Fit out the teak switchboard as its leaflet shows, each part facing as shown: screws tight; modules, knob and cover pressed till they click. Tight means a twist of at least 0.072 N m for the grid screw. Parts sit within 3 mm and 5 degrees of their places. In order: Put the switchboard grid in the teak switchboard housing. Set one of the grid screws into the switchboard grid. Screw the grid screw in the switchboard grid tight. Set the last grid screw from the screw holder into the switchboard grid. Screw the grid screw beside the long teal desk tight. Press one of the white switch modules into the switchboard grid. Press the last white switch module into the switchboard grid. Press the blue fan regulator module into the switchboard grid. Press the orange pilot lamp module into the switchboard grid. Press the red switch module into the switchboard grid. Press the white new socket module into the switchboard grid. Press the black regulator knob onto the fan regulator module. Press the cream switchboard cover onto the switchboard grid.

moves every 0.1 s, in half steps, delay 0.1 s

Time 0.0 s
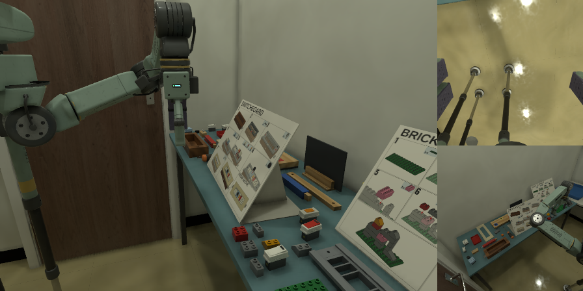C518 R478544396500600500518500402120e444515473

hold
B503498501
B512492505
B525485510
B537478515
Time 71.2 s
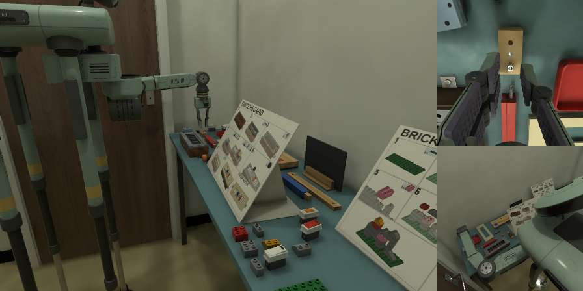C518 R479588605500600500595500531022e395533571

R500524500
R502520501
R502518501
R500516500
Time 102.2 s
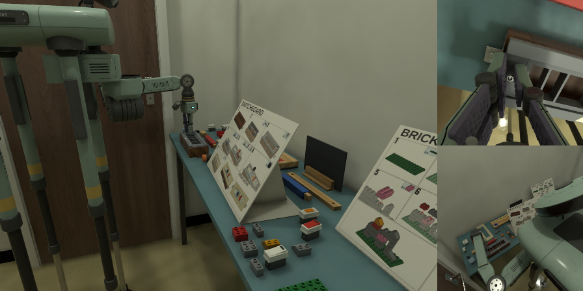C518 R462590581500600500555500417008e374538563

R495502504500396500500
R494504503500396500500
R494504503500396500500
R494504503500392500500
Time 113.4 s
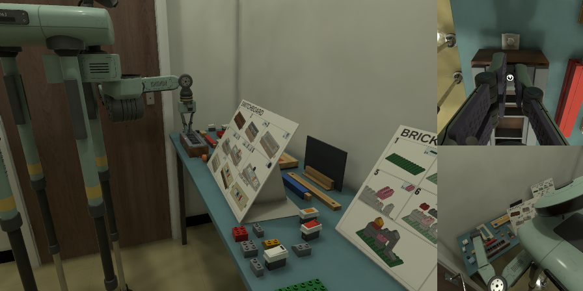C518 R460590582500600500596500529008e373536562

R504504502500566500500
R504504500500566500500
R504504500500562500500
R502504501500542500500
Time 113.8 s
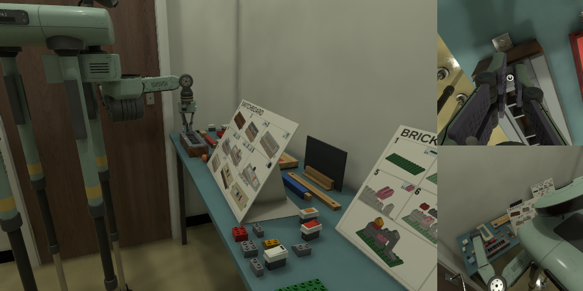C518 R461590582500600500599500485008e373537562

R502504501
hold
hold
R503504499502536501500
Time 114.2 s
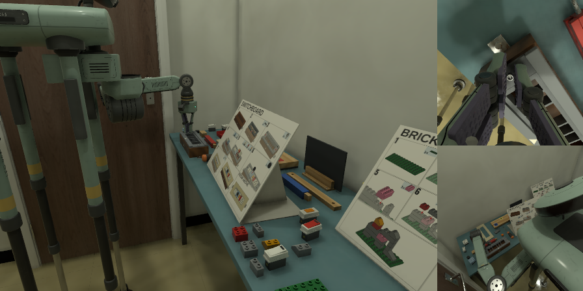C518 R461590582500600500595500468008e374537562

R503504499502566501500
R503504499500554500500
hold
R500504500500506500500
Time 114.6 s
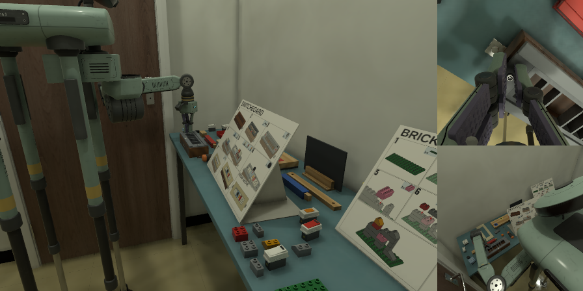C518 R462590582500600500582500442008e374537562

hold
R500504500500502500515
R500504500500502500508
hold
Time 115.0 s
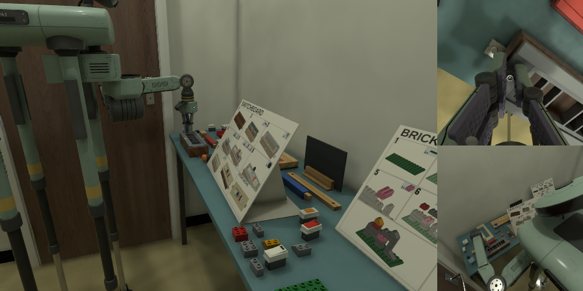C518 R462590582500600500580500441008e374537562

hold
R501504498500496500500
R497504494500464500500e496508498
R494504490500430500500
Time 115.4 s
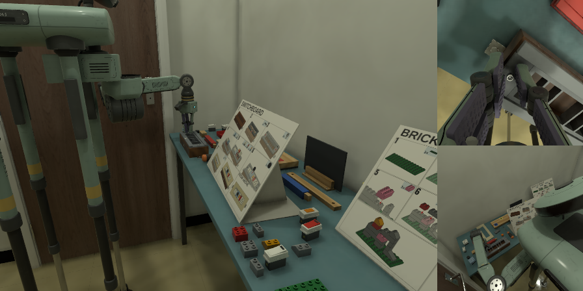C518 R462590582500600500581500442015e374537562

R493504492500412500500
R496504495498408499500
R499504497498406499500
R501504498500414500500
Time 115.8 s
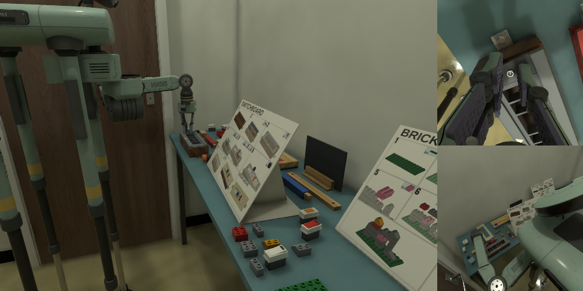C518 R461589580500600500600500495016e373537562

R501504498500444500500
R500506500500478500484
hold
hold
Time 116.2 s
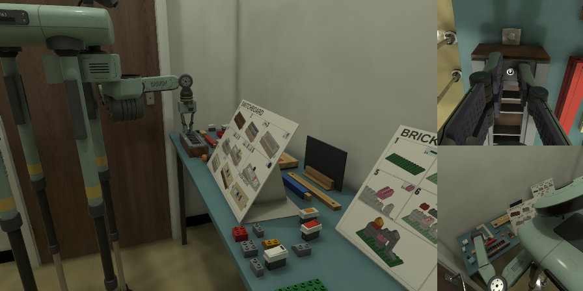C518 R461589580500600500593500536015e373535562

R500504500500500500500
hold
hold
hold
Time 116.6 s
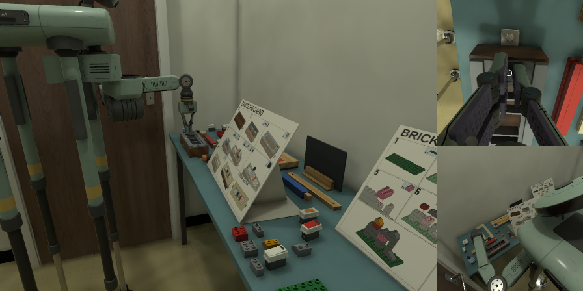C518 R461590581500600500593500536004e373535562

hold
R496502498499506502500
R496502498499524502500
R496502498499546502500
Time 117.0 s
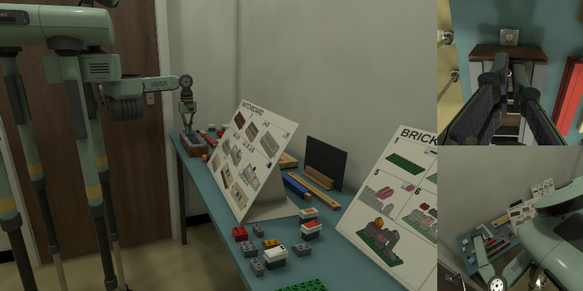C518 R461590580501600500594499534003e373536562

R496502498499558502500
R495502497499558502500
R494502499499560502500
R494502499501556503500
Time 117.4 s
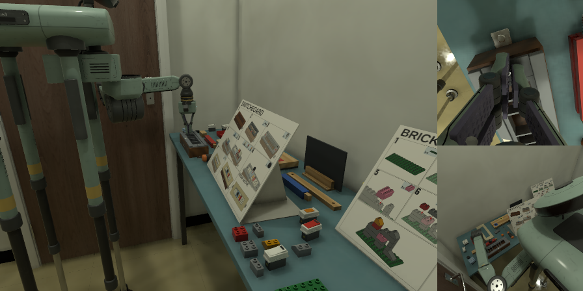C518 R461590580501600500600499496002e373537562

R494502499501536503500
hold
R493502501499504502500
R493502501499502502500
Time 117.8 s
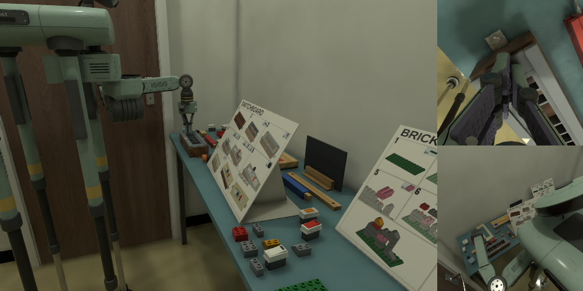C518 R462590580501600500597499475000e373537562

hold
hold
R493500501501502503514
R493498501501500503510
R493494501499500502500
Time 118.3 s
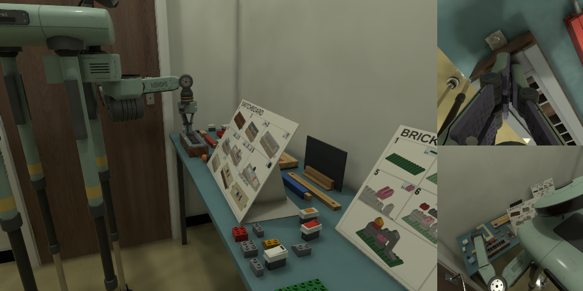C518 R462590580501600500597499474002e373537562

R493486501
R493480501
R493474501
R495476502
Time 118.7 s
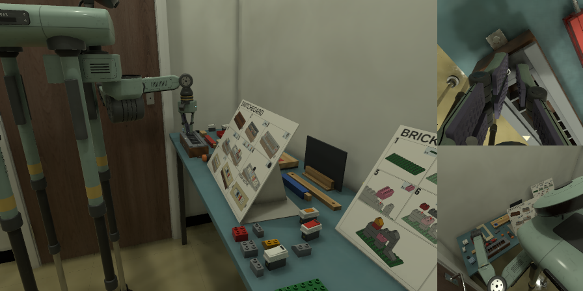C518 R461588580501600500597499475015e373537562

hold
hold
hold
R500482500
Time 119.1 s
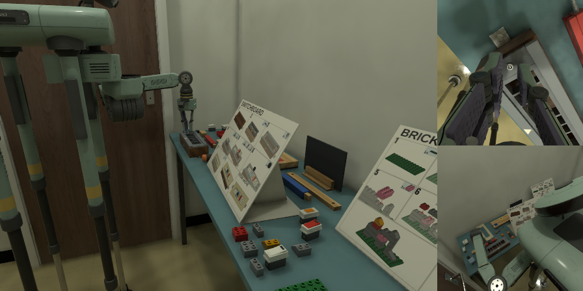C518 R461586580500600500597500475016e373535562

R503466506500498500540
R519468533500492500540
R533482561500484500540
R547494586500476500540
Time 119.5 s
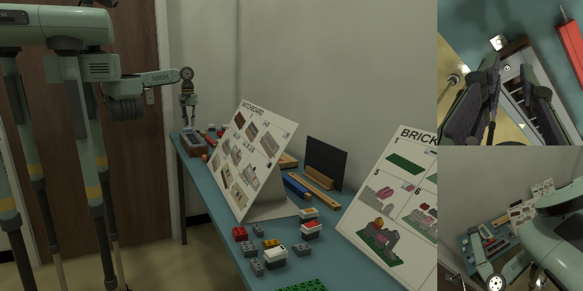C518 R463580585500600500598500478026e375532563

R554498599500472500535
R557498605502470501500
R558500608502470501500
R558500608503470499500
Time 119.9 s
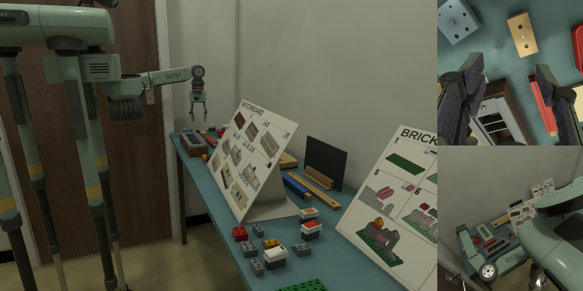C518 R475580605499600499600501498060e390531569

R555502604503472499500
R552504598503474499500
R544510583504478500500
R532526560504484500500
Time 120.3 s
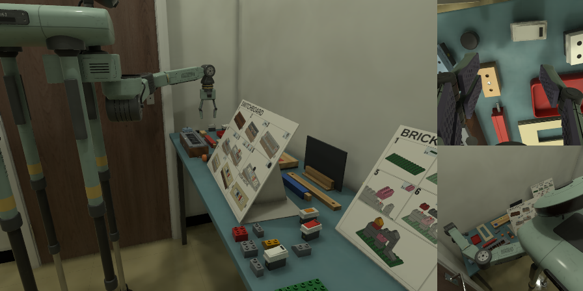C518 R486580626500600498598501518065e412530573

R519538537503490499500
R508542518503494499500
R503536506
R500522500
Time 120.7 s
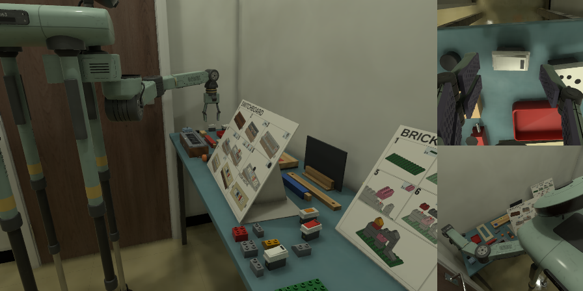C518 R490588633500600499597501525065e423533573

hold
hold
hold
R503510499
R503522499
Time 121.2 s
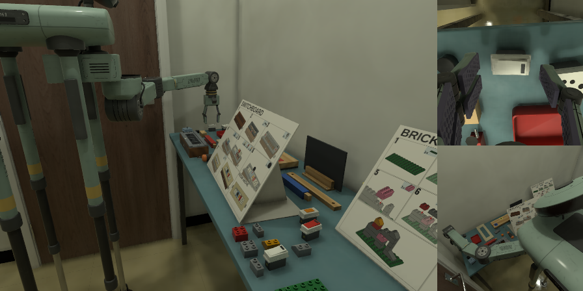C518 R490589633500600500597500524065e422534573

R501526498
R501522498
R500512500
R500504500
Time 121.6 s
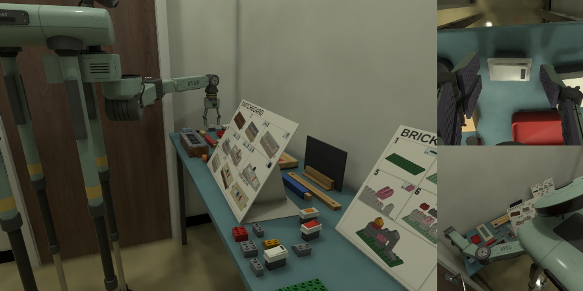C518 R490594632500600500597500524065e422537574

hold
R500500500500500500466
hold
hold
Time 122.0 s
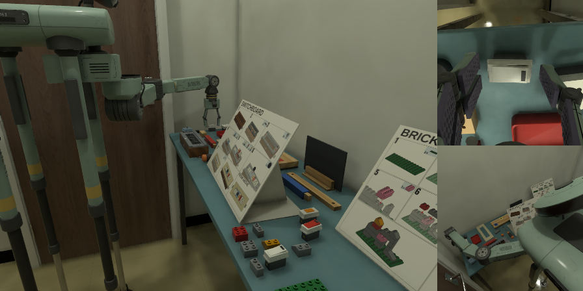C518 R490594632500600500597500524063e422537574

hold
hold
hold
hold
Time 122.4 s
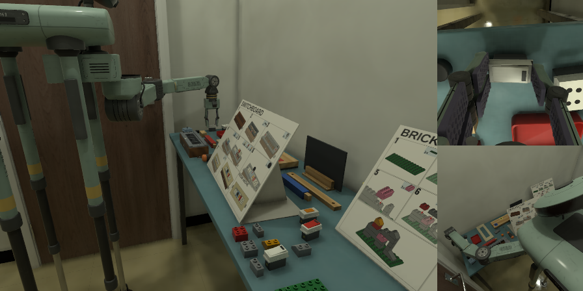C518 R490594632500600500597500524045e422537574

hold
hold
hold
R500482500
R500462500
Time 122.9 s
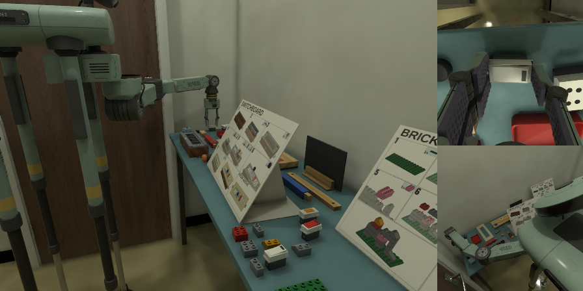C518 R490594632500600500597500524044e422537574

R498436499
R497422494
R490418476
R480428453
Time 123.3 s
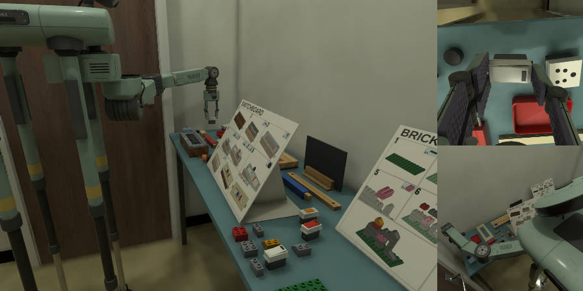C518 R490580631500600500597500524044e422531573

R465456425500498500500
R456480404498496499500e403496491
R450496390497496501500e397508486
R449500387497496501500e407506482
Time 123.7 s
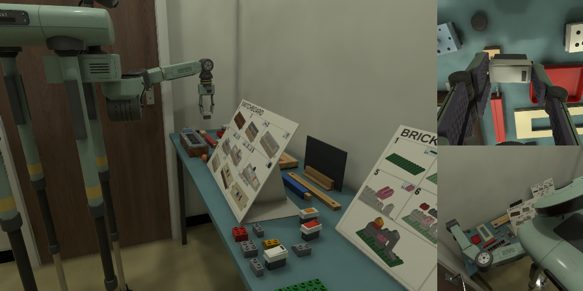C518 R482572615500600502597499526044e406526572

R451502388497496501500
R450502390496496500500
R452502390496496500500
R453502393
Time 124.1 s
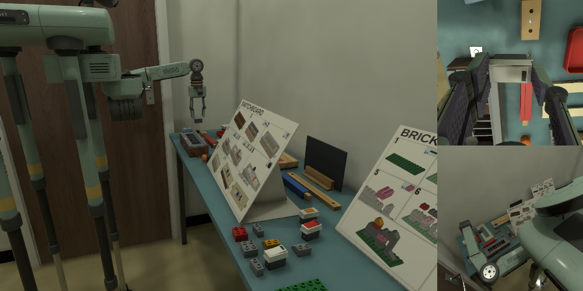C518 R472572592500600502596499529044e388526567

R459504408496496503500
R469508427
R482518454497498501500
R491524479
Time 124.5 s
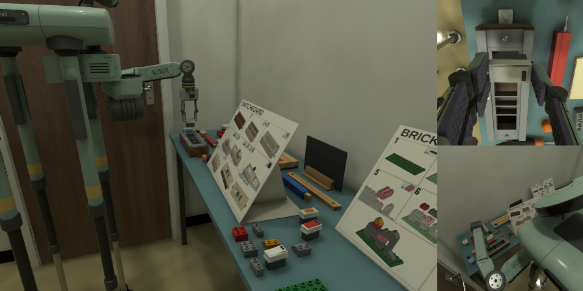C518 R464573575500600501595500531044e376527562

R497518494
hold
hold
hold
R502518501
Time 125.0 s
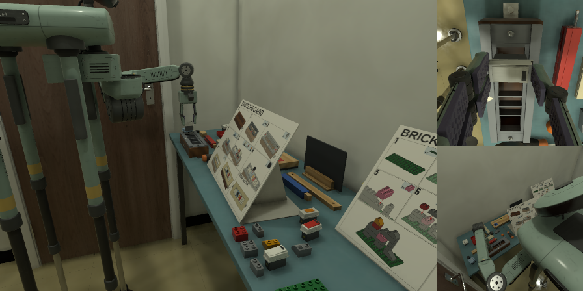C518 R463576573500600500595500531044e374528562

R502534501
R500540500
R498534499
R500532500
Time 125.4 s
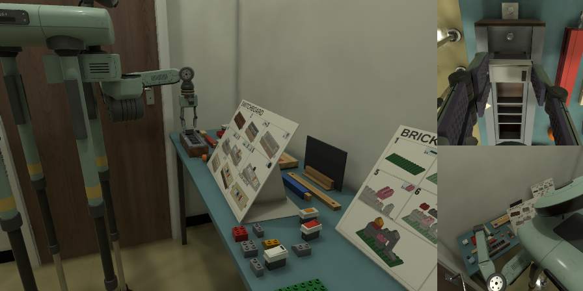C518 R463582573500600500595500531044e374531562

R500530500
R500524500
R500518500
R500510500
